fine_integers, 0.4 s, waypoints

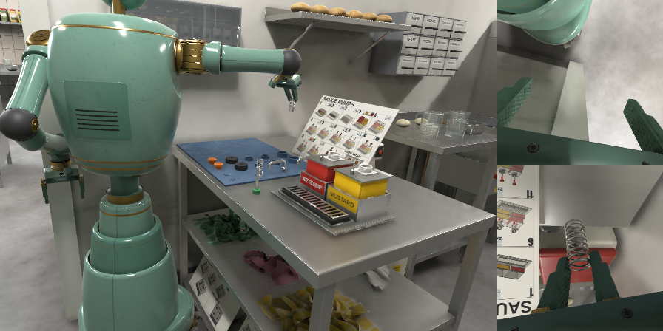R 482 -622 1084, 41 -35 -84, 64 76 0, 24. L 70 262 711, 1 2 -100, -53 85 1, 110. Base. Camera -1098 -441 1271, 95 0 -32, 2 -100 5
48165,-62242,108403,8896,24338,-2622,2424,6991,26244,71069,-8562,30085,205,11000,0,0,0

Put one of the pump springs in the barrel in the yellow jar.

48181,-62249,108392,8896,24278,-2605,0,6995,26255,71063,-8560,30081,204,11000,-851,284,-910
